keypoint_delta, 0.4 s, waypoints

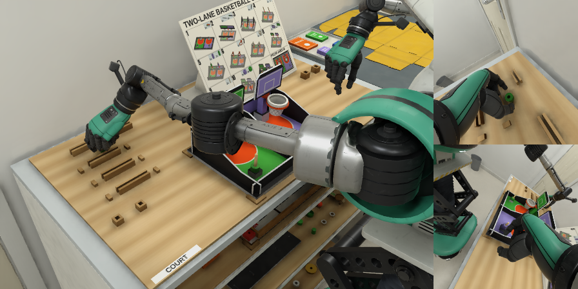R 345 561 960, 7 99 -8, -76 0 -64, 18, tips 15 24 124, 15 70 125, 6 44 74, -10 40 66, -22 39 60. L -304 672 854, -17 97 20, 77 0 64, 23, tips 15 -20 124, 15 -73 125, 7 -44 74, -10 -41 66, -21 -39 59. Base. Camera 707, 0 62 78, 100 0 0

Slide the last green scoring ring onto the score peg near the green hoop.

R500500500504501503497501498t500500500i500500500m500500500r500500500l500500500 L500505500t500500500i500500500m500501499r500500500l500500500 B500500500
